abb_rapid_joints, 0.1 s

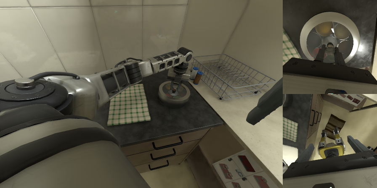R joints 120 25 -76 114 126 -101 96, 273 -51 1239, 0 0 -100, 0 -100 0, 110. L joints 68 26 -57 50 60 -93 44, 590 275 943, 2 1 -100, 47 -89 0, 29. Torso joints 483. Base. Head 46 43. Camera 95 58 1362, 51 52 -68, 72 -70 0
T_ROB_R: MoveAbsJ [119.7,24.9,-76.1,113.8,126.0,-101.2,96.0], vmax, fine, tool0;
T_ROB_R: g_MoveTo 110.0;
T_ROB_L: MoveAbsJ [67.7,26.4,-56.7,49.5,59.7,-92.7,44.1], vmax, fine, tool0;
T_ROB_L: g_MoveTo 28.7;
Set_torso [483.5];
Set_base [0.0,0.0,0.0];
Set_head [45.8,43.1];

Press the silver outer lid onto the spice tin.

T_ROB_R: MoveAbsJ [119.6,24.7,-76.3,113.2,125.9,-101.4,95.6], vmax, fine, tool0;
T_ROB_L: MoveAbsJ [67.3,25.2,-57.1,46.6,59.7,-92.0,42.7], vmax, fine, tool0;
T_ROB_L: g_MoveTo 19.0;
